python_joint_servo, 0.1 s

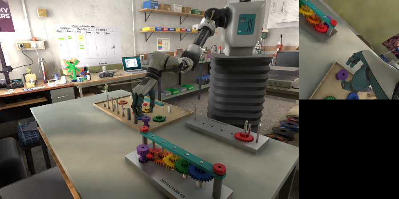R joints 36 23 61 4 -64 25, 590 -489 896, 0 0 -100, 83 -56 0, 47, tips 15 16 124, 23 78 125, 6 78 125, -10 40 66, -21 39 59. Torso joints 405. Base. Camera 1259 -332 1160, -93 -19 -30, -20 98 -3
arm.servo_j([0.623, 0.407, 1.057, 0.064, -1.111, 0.445])
arm.gripper.move(0.047)
arm.move_thumb(0.015, 0.016, 0.124)
arm.move_index(0.023, 0.078, 0.125)
arm.move_middle(0.006, 0.078, 0.125)
arm.move_ring(-0.010, 0.040, 0.066)
arm.move_little(-0.021, 0.039, 0.059)
torso.move(0.405)
base.move(0.000, 0.000, 0.000)

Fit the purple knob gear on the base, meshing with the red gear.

arm.servo_j([0.613, 0.393, 1.020, 0.039, -1.061, 0.475])
arm.gripper.move(0.048)
arm.move_thumb(0.015, 0.015, 0.124)
arm.move_ring(-0.010, 0.041, 0.065)
